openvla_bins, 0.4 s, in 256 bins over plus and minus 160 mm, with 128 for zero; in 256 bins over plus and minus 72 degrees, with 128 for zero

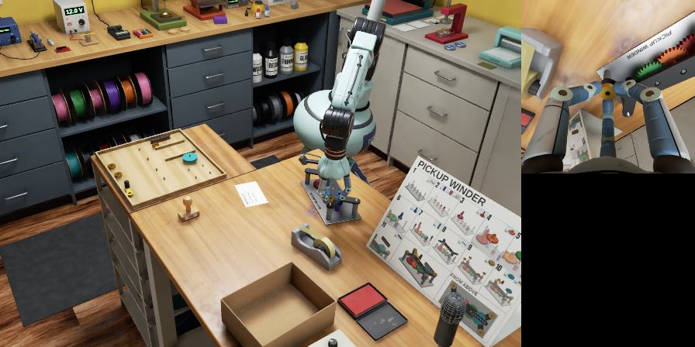R 209 70 1553, 0 82 57, 72 -39 57, 20, tips 0 -19 146, 15 9 146, -16 9 145. Base. Camera 1824, 1 -83 -56

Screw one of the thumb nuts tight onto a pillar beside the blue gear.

128 131 130 128 128 128 9 128 128 128 128 128 128 128 128 128 128 128 128
